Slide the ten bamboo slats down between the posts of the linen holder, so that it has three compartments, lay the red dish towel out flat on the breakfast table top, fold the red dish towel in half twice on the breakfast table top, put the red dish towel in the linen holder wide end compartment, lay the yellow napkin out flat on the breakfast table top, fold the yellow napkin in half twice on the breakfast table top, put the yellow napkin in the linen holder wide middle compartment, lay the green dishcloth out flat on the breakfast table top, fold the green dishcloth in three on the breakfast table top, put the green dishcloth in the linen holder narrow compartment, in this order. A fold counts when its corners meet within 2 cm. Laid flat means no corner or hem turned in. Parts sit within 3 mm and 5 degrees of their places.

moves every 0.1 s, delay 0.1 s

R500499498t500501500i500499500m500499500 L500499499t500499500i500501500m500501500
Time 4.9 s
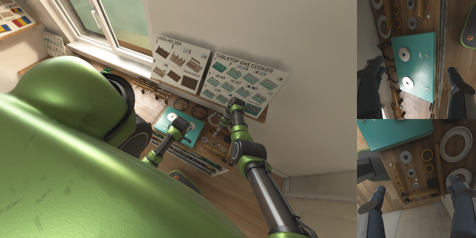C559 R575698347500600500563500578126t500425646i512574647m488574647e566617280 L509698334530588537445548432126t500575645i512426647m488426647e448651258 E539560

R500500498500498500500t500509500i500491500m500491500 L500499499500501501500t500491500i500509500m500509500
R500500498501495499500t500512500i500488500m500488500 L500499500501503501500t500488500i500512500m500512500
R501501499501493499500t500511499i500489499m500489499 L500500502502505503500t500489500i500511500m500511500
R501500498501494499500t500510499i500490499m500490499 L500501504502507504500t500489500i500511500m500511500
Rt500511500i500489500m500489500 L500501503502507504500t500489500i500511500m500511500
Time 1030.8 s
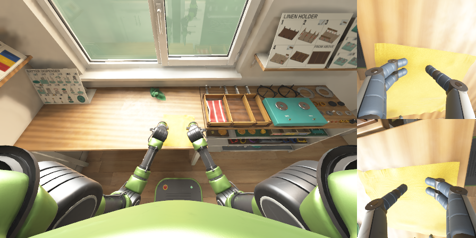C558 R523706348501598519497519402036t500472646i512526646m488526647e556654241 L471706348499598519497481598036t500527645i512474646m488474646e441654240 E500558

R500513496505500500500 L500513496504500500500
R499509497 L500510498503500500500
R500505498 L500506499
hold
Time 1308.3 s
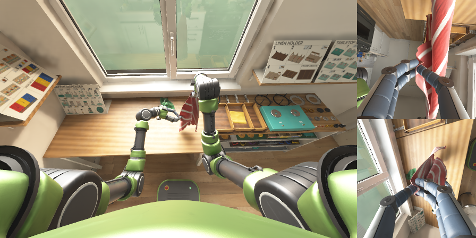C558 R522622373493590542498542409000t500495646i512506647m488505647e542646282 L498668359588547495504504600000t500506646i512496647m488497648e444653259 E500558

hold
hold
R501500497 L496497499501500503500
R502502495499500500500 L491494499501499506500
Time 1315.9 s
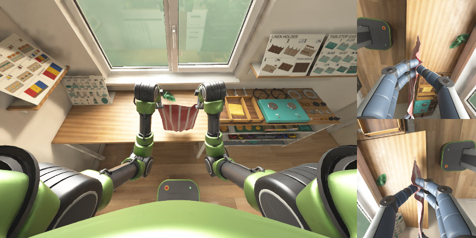C558 R528635359493599513501514401000t500495646i512506647m488505647e545647279 L472634359508599514497486599000t500506646i512496647m488497648e453647278 E500558

hold
hold
hold
hold
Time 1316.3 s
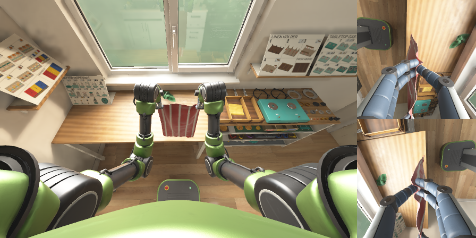C558 R528634359493599514501514401000t500495646i512506647m488505647e545648280 L472634358508599515497486599000t500506646i512496647m488497648e453647279 E500558

hold
R500500495 L499500496
R500500489 L499500490
R500500482 L499499482
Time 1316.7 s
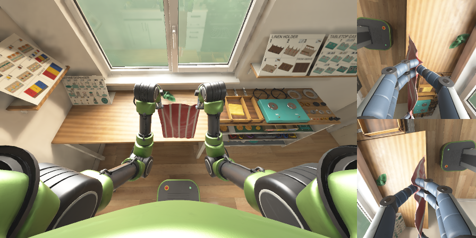C558 R528634358493599514501514401000t500495646i512506647m488505647e545648279 L472634358508599514497486599000t500506646i512496647m488497648e453647279 E500558

R501500477500501500500 L499499477499501501500
R501500476499501500500 L499500475
R501501476 L499501475
R501502478 L499502476499501501500
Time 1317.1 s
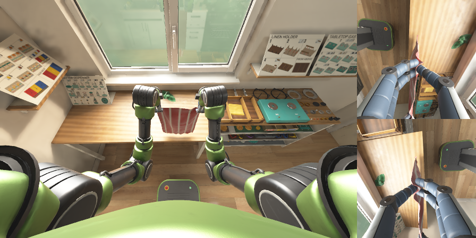C558 R528635352493599514500514401000t500495646i512506647m488505647e546649275 L471634352508599514498486599000t500506646i512496647m488497648e452649276 E500558

R501502479499501500500 L500501478499501501500
R501503479 L500502479498501501500
R501503478498501500500 L501502479
R501504478497500500500 L501504479497500500500
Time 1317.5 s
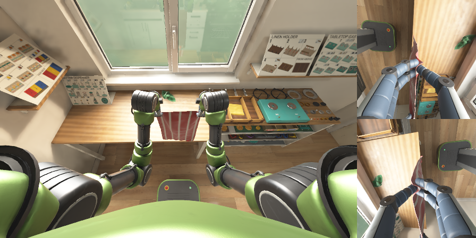C558 R528636346493599513499513401000t500495646i512506647m488505647e546651271 L471635345507599512499488599000t500506646i512496647m488497648e452650271 E500558

R501504480 L500505480
R500506484497500500500 L500507484497500500500
R500508488 L499510488
R499511493497500500500 L499513493497501500500
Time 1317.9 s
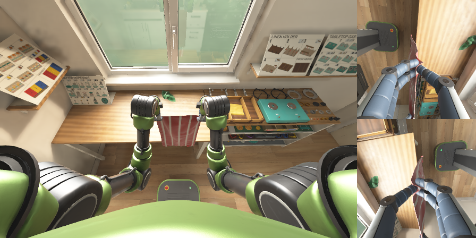C558 R529637340493599510499510400000t500495646i512506647m488505647e547652267 L471637340507599510499490600000t500506646i512496647m488497648e451651267 E500558

R499515496 L499515497
R500520498497499500500 L499520499497500500500
R500524499 L499524500497500500500
R500529499498500500500 L499529499
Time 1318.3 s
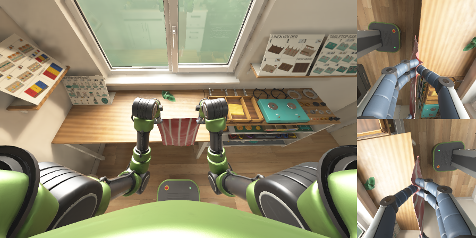C558 R528642339493600507500507400000t500495646i512506647m488505647e548653263 L471642339507600507499493600000t500506646i512496647m488497648e450652263 E500558

R499533499498500500500 L499532498498500500500
R499531499498500500500 L499530498
R499526499 L500525498499500500500
R500516499499500500500 L500516498
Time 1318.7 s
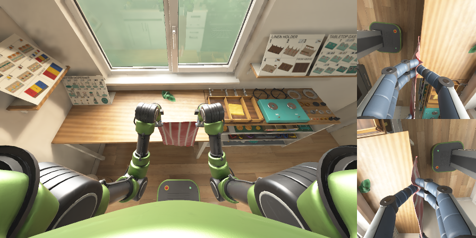C558 R528652339493600504500504400000t500495646i512506647m488505647e550654257 L471652339507600504499496600000t500506646i512496647m488497648e447654257 E500558

hold
hold
hold
hold
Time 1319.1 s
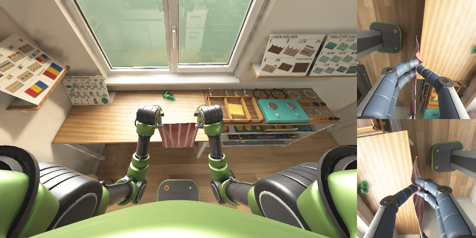C558 R528655339493600504500504400000t500495646i512506647m488505647e551654255 L471655338507600504499496600000t500506646i512496647m488497648e446654254 E500558

hold
hold
hold
hold
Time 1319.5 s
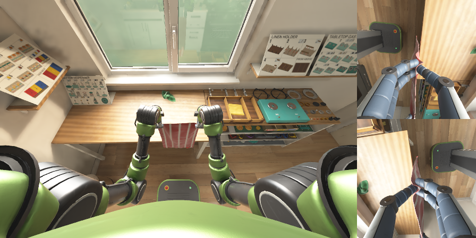C558 R528655339493600504500504400000t500495646i512506647m488505647e551654254 L471655338507600504499496600000t500506646i512496647m488497648e446654254 E500558

R500500499
hold
hold
hold
